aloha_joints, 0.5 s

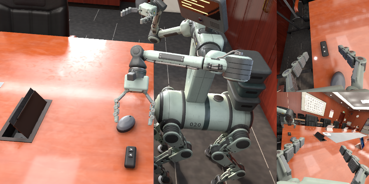R joints 49 36 -17 144 -119 66 26, 457 -15 1020, 60 80 -7, 80 -60 1, 116. L joints 10 115 -6 113 -107 99 107, 401 614 884, 0 69 -73, 100 0 0, 102. Torso joints 180. Camera 393 1394 1543, 0 -83 -56, -100 -4 7
[0.178, 1.999, -0.110, 1.968, -1.873, 1.722, 1.860, 0.88, 0.863, 0.631, -0.299, 2.510, -2.079, 1.153, 0.457, 1.00, 0.180]

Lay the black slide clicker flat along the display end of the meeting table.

[0.163, 2.033, -0.064, 1.969, -1.825, 1.736, 1.861, 1.00, 0.863, 0.632, -0.298, 2.509, -2.077, 1.152, 0.455, 1.00, 0.180]
